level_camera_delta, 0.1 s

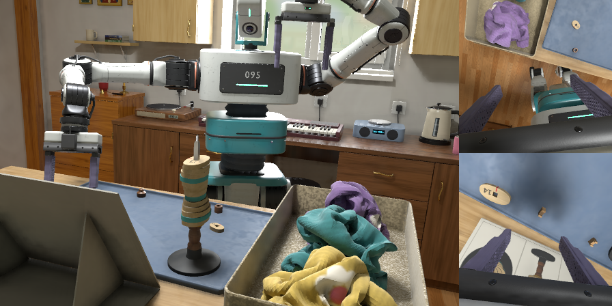R -373 395 992, 1 94 -33, 100 0 4, 91. L 206 59 1253, 0 100 0, -100 0 -7, 128. Base. Camera 514, 1 25 97, 100 -4 0

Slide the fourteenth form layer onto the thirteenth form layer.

R463521507501516500496 B500500500
